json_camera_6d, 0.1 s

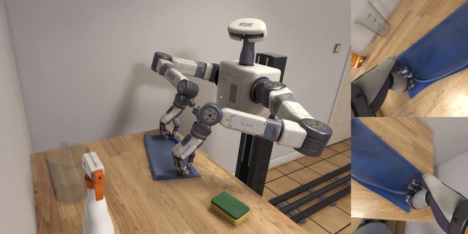R -16 86 1120, 14 90 41, -96 23 -17, 1, tips 16 45 120, 21 62 124, 4 60 123, -13 60 122, -28 63 109. L 36 182 888, 14 90 42, 96 -23 16, 0, tips 15 -36 125, 22 -50 126, 4 -49 125, -12 -48 122, -27 -49 110. Camera 521, 4 -93 -38
{"right": {"position": [-0.016, 0.086, 1.120], "rotation": [0.244, 0.375, -0.895, -0.959, 0.228, -0.166], "gripper": 0.001, "thumb": [0.016, 0.045, 0.120], "index": [0.021, 0.062, 0.124], "middle": [0.004, 0.060, 0.123], "ring": [-0.013, 0.060, 0.122], "little": [-0.028, 0.063, 0.109]}, "left": {"position": [0.036, 0.182, 0.888], "rotation": [-0.242, -0.376, 0.895, 0.960, -0.227, 0.164], "gripper": 0.000, "thumb": [0.015, -0.036, 0.125], "index": [0.022, -0.050, 0.126], "middle": [0.004, -0.049, 0.125], "ring": [-0.012, -0.048, 0.122], "little": [-0.027, -0.049, 0.110]}}

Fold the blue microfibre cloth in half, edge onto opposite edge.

{"right": {"position": [-0.017, 0.087, 1.120], "rotation": [0.243, 0.375, -0.895, -0.960, 0.228, -0.165], "gripper": 0.000, "thumb": [0.017, 0.050, 0.119], "index": [0.021, 0.059, 0.123], "middle": [0.004, 0.059, 0.123], "ring": [-0.013, 0.061, 0.122], "little": [-0.028, 0.062, 0.109]}, "left": {"position": [0.035, 0.184, 0.888], "rotation": [-0.242, -0.375, 0.895, 0.960, -0.227, 0.164], "gripper": 0.000, "thumb": [0.017, -0.057, 0.117], "index": [0.019, -0.037, 0.121], "middle": [0.004, -0.044, 0.123], "ring": [-0.012, -0.047, 0.121], "little": [-0.027, -0.049, 0.110]}}
